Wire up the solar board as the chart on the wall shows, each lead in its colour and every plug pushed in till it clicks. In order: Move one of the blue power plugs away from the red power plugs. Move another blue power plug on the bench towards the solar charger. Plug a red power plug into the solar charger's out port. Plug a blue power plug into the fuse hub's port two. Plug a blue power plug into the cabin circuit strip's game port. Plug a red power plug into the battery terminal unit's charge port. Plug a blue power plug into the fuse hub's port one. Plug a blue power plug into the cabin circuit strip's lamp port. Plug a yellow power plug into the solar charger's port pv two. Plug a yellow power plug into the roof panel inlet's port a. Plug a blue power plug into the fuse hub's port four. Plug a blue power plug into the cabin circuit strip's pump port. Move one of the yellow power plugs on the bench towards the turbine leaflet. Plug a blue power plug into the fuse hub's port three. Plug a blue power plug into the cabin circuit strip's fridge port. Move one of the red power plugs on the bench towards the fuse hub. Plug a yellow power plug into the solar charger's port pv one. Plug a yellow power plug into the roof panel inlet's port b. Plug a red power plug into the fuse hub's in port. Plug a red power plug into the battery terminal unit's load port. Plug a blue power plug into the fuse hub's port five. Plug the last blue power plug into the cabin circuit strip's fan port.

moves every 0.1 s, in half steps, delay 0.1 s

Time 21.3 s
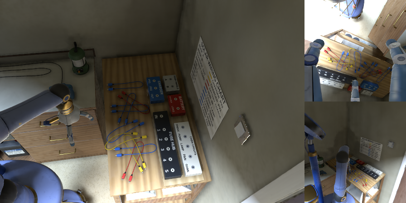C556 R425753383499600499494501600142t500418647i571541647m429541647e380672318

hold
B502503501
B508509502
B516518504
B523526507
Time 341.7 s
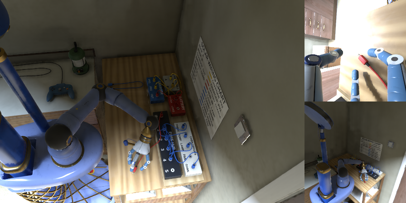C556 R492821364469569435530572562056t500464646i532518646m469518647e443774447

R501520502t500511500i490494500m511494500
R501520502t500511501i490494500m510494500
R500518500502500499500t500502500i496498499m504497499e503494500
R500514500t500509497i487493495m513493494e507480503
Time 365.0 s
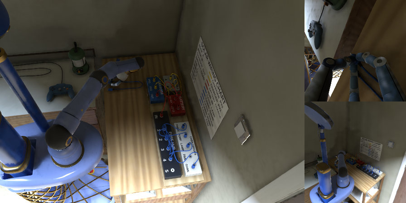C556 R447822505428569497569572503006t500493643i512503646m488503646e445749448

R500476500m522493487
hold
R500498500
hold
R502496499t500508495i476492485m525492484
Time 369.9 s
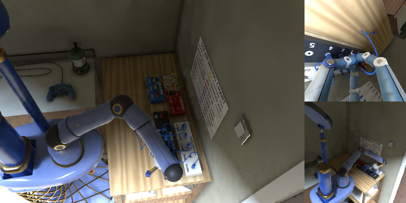C556 R523789367481576562485435575005t500493643i512504646m488503646e482712382

R578542462t500501500e530566425
R549574475m532494478e526568450
R526580489e517556476
R515572497
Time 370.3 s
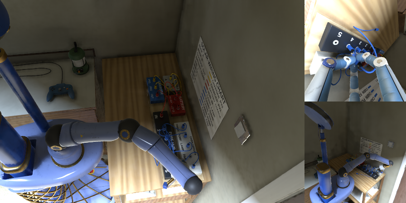C556 R540797358481576562485436575005t500493643i512504646m488503646e489727365

R506556501t500501500i469494479
R502540503
R501520502
R501506502
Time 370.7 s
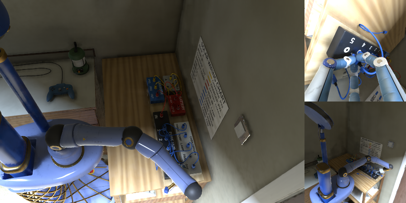C556 R542810357481576562485435575005t500493644i512504646m488503646e491735362

R500500500499502498500
R498500501
hold
Ri468494479
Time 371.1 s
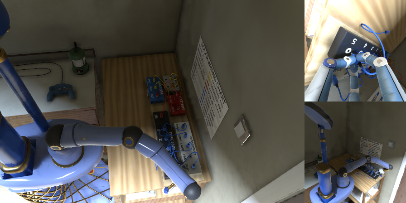C556 R542811358483577562485436575005t500493644i512504646m488503646e491734363

hold
R500500500496500498500
R500502500492500496500
R501502502491498494500
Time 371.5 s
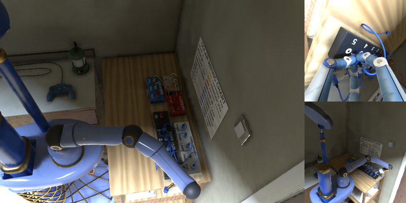C556 R542811357483578560485438577005t500493644i512504646m488503646e491734364

R501502502492498496500
R500506500
R499508498497502500500
R500510500
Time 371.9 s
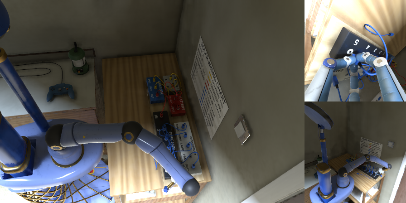C556 R542812357485581557483441579005t500493644i512504646m488503646e491732367

R501510502
R500510500
R500510500
R500510500
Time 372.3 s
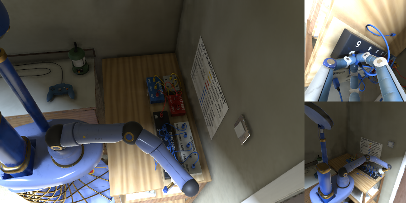C556 R542814357485581556483442580005t500493643i512504646m488503646e491733367

R500512500
R500514500
R500516500
R501516502
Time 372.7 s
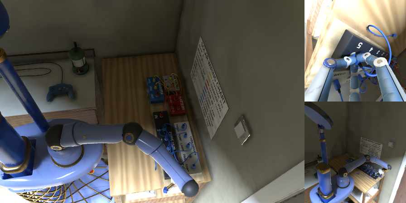C556 R542815357485581556483442579005t500493643i512505646m488504646e491734367

R501516502
hold
R501500502t500511493i475487483m525488483
hold
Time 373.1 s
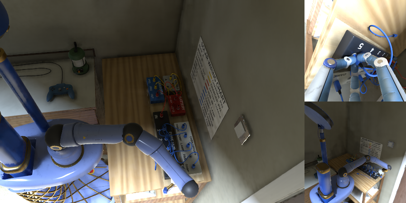C556 R542816357485581557483442579005t500494643i512506646m489505646e492734366

Rt500510493
Rt500509494i473489482
hold
hold
R500500500m526490483
hold
hold
hold
R500500500
Rt500508495i472490482m527490482
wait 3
R500502500500498500500t500504497i485495492m515495492
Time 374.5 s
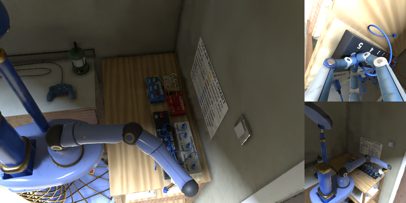C556 R542816357485581556483442580004t500495642i512504646m489503646e491734367

R500500500500496500500t500499500i499500500m501500500
R498480501500498500500i501500500m499500500
R498458501496502498500t500499500i501501500m499501500
R494434502483498493500t500498500i501502499m499502499
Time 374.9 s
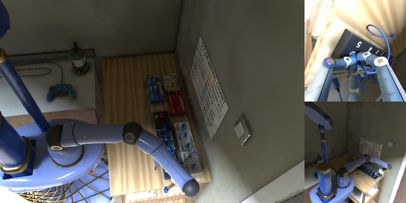C556 R542813357485582556482442580007t500493642i514504647m487503646e491733367

R491422504470488485500t500495501i503503500m497503500
R492424506463474479500t500486503i508506500m492507500
R490432507461462476500t500481504i511509501m488510501
R485442513464452477500t500478503i514510501m485511501
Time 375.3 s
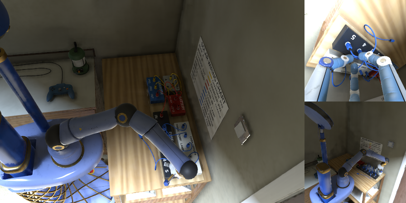C556 R541798357491593535465464587021t500484644i518509646m482508646e485718379

R479452525468446479500t500480501i515510500m485510500
R473468534476442483500m489507500
R467482540481438487500m494504500
R467494540491436491500
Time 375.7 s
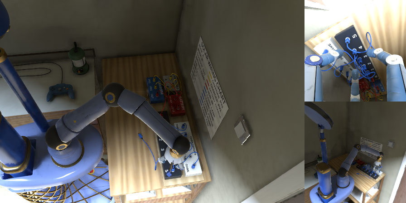C556 R535789364498599511425491565063t500461646i534519646m466520647e470702396

R467502540499436496500
R471508538506436498500
R471508538510436500500
R472510537513438498500
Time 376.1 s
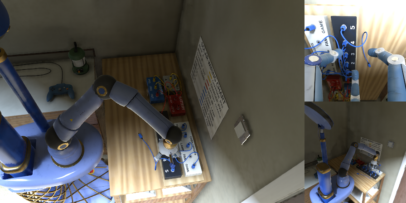C556 R529790371496599512404492528064t500460646i535520646m465520647e465697398

R475512535516438498500
R474514533516438498500
R476514532518438497500
R476514532519440496500
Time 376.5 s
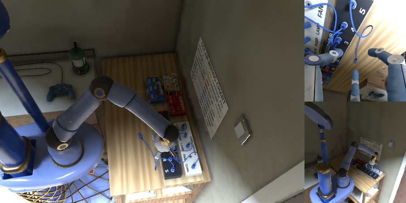C556 R522793380489597521404495474064t500460646i535520646m465520647e463694394

R476514532521440495500
R476514532525440494500
R476516532527442493500
R478518531526444492500
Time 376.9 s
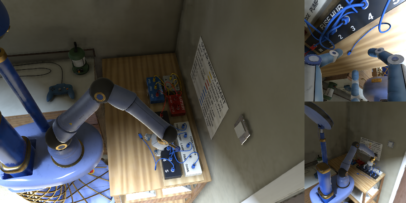C556 R517796387481593531425507434064t500460646i535520646m465520647e464693389

R476518532527444490500
R476518532531444488500
R476518532531444485500
R474518533531446485500
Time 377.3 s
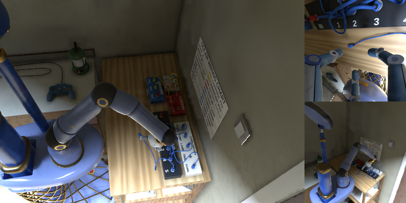C556 R512800394475588540456526414064t500460646i535520646m465520647e466694386

R474520536533448484500
R474522536534448483500
R472526537536450482500
R471530538538452481500e524522488
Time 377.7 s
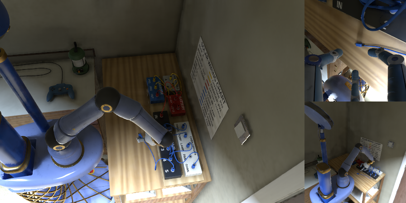C556 R506805402468581549496551414064t500460646i535520646m465520647e469696383

R472536540539454479500
R475548535537458479500
R481556525532464480500
R489552515521478488500
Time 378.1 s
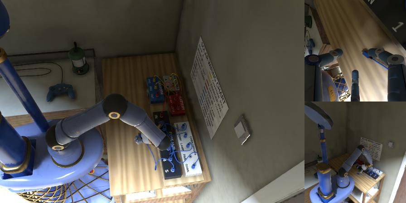C556 R499815411460570559535571439064t500460646i535520646m465520647e477705379

R495540506508492494500
R497522502
hold
R500500500500500500500
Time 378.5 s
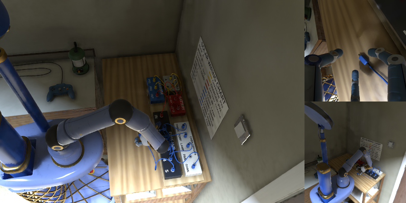C556 R498821412460569560539573443064t500460646i535520646m465520647e480709378

hold
R502500499t500502500i498499500m503499500
R502504499501496502500t500508500i493496500m507496500
R502510499502490503500t500511500i490494500m510494500
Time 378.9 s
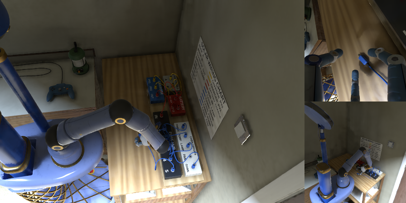C556 R499821412458568560539573444059t500463646i533519646m468519647e481710378

R503518500502490503500t500511500i490494500m510494500
R503520500501490502500t500511500i490495500m511494500
R502520499503492500500t500501500i498499500m503498499
R502518499t500508497i489494496m511494495
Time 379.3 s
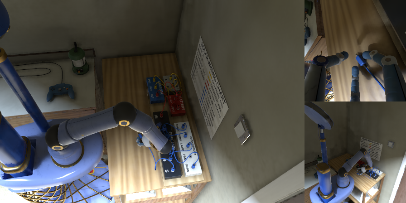C556 R499825412453567558542574448034t500475646i523513646m479513647e483714378

R502516499500498500500t500504500i497498500m503498500
R500512500t500503501i497499501
Rt500499502i502501502m497502502
Rt500506497i491495496m509495496
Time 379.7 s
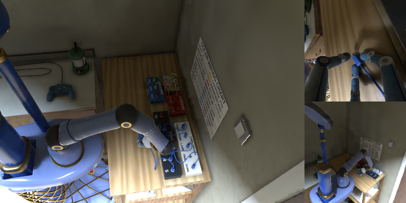C556 R499828412452566558542575449026t500479646i518510646m482510646e485718378

R500500500t500513494i483490491m517490491
Ri485492493m515491493
Rt500504499i492496497m508496497
Rt500490505i506508504m493508504
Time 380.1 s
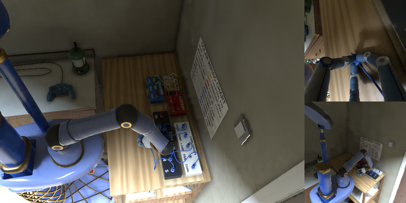C556 R499828412452567558542575449008t500490641i513503643m488503643e485718378

R500502500t500494505i505507503m495507503
R500506500t500498503i503505502m497505502
R500506500t500503501i501501501m499501501
Rt500504501
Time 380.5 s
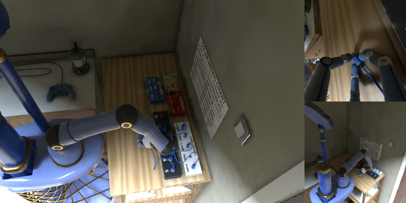C556 R499828411452566558542575449018t500485646i516508646m484507646e485718378

Rt500504500
Rt500504498i495499498m505499498
R500500500t500510495i486494494m514494494
R502490499t500515491i478489487m522489487
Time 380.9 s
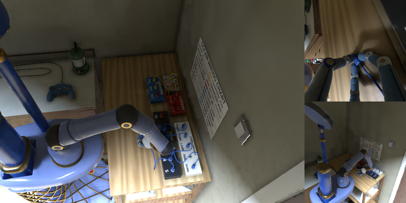C556 R499829411452567558542575449012t500490645i514507645m486507645e485718378

R504476495t500516491i478489486m523489486
R504466492t500511493i478490486m522490486
R507462490t500507496i477492486m523492486
R509458491m523493486
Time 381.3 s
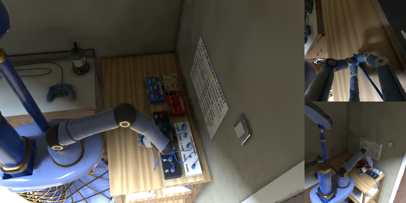C556 R500822410453567558543574449003t500497642i512503644m488503644e483714378

R505466494
R502484496i477493486
Rt500506496m523494486
Ri477494486
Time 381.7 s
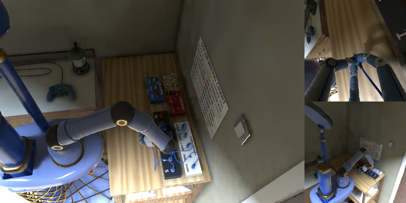C556 R501818409453567558542575449003t500497642i512504644m488503644e482711377

Rt500506497m523495486
R502490499t500505497
R503468498499500498500m524495486
R508446497493500493500i477494486
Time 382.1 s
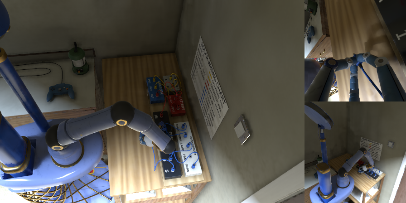C556 R502816409453567558542575449003t500497642i512504644m488503644e481711377

R514428495485500489500
R528416488477498482500t500504498
R547412476470498475500m524496485
R567422467462498471500t500503498i476495485
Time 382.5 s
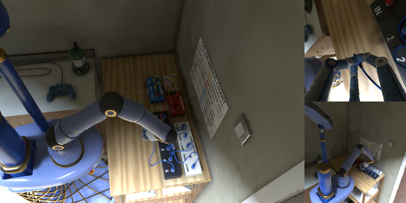C556 R507800406461579548551562440003t500497642i512504644m488503644e472699380

R586444459457498467500i476495486m525496485
R598468455455498464500e484494540
R603484452453498462500t500503499i476495485e493512563
R603494452451498461500t500502499e500528583
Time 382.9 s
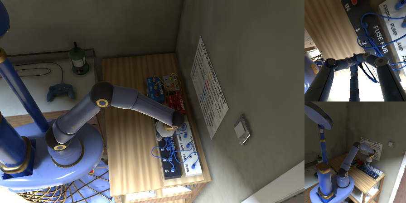C556 R529790395486598515564520426003t500497642i512504644m488503644e464694390

R604502453449498460500e505542594
R604508453451498461500i476496486m524497486e512560597
R603516452455498464500t500501499m525497485e520580594
R595532455460498467500t500501500i476496485e526598585
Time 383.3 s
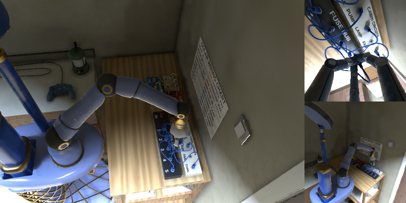C556 R553791383513597481564477426003t500496642i512504644m488503644e468707409

R578554465466496473500e526600568
R554568476473496480500i475495484m526497484
R531572485484498487500i476496486m525497485
R516566491491500491500t500499500i476497486m525498485
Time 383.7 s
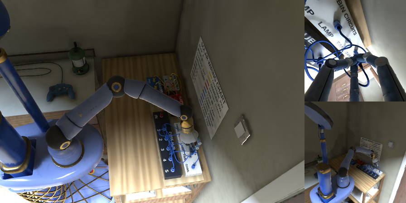C556 R566803377527589464560455434003t500496642i512504644m488504644e473724418

R507556495
R498538501t500509494i480492488m520492488
R494518509t500510494i479491488
R492504516i479491487m521491487
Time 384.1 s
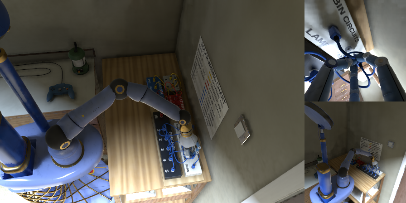C556 R566811377529588462559453434002t500497642i512503644m488503644e474729419

R491500519
R492500516i479492487m521492487
Rt500508495i480492488m521493488
R498500501m520493488
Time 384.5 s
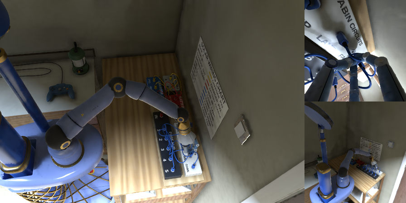C556 R564812381529588462559453434002t500497642i512503644m488502644e472728422

hold
hold
R500500500498500501500
R500502500494500502500t500507496i481493489m520493489
R500506500
